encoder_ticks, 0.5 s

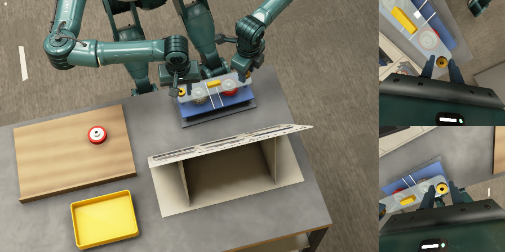R joints 94 30 -90 98 -87 91 -95, 457 -94 118, 0 0 -100, -28 -96 0, 35. L joints 96 30 -94 93 -84 89 96, 478 105 118, 0 0 -100, -54 84 0, 34. Torso joints 305. Base. Camera 1282 -344 1533, -44 14 -88, 38 92 -4
3113,2386,1026,3165,1061,3089,965,35,3145,2386,980,3112,1090,3060,3141,34,305,0,0,2048

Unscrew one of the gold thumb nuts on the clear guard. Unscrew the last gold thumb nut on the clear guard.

3137,2388,1000,3166,1080,3069,1658,35,3138,2386,994,3113,1083,3071,2449,34,302,0,0,2048
